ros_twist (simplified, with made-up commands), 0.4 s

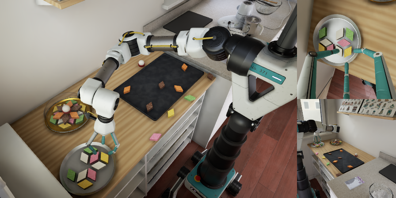R 520 -375 85, 22 -6 -97, -96 16 -23, 56, tips 0 -34 200, 30 17 200, -29 18 200. Base. Camera 699 83 915, -48 -47 -74, -70 71 0

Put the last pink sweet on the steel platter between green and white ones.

twist: {linear: {x: 0.000, y: -0.003, z: -0.001}, angular: {x: 0.00, y: 0.00, z: 0.00}}
gripper: {position: 0.056}
thumb: {thumb_x: 0.000, thumb_y: 0.000, thumb_z: 0.000}
index: {index_x: 0.000, index_y: 0.000, index_z: 0.000}
middle: {middle_x: 0.000, middle_y: 0.000, middle_z: 0.000}
cmd_vel: {linear: {x: 0.027, y: 0.023}, angular: {z: -0.101}}
